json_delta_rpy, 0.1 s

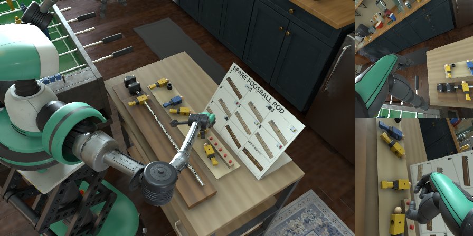R 490 -411 864, 11 -18 -98, 86 51 0, 11, tips 17 27 106, 18 64 107, 6 44 74, -10 40 66, -21 39 59. L 509 64 1269, 0 0 -100, -100 0 0, 96, tips 15 12 123, 21 -106 124, 4 -106 125, -13 -107 122, -28 -104 102. Base. Camera -204 -790 1890, 51 39 -77, 60 -80 0

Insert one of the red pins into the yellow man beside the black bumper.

{"right": {"position": {"x": 0.4, "y": -21.7, "z": -4.5}, "rotation": {"roll": -0.3, "pitch": -0.4, "yaw": -1.8}, "grip": 0.10}}
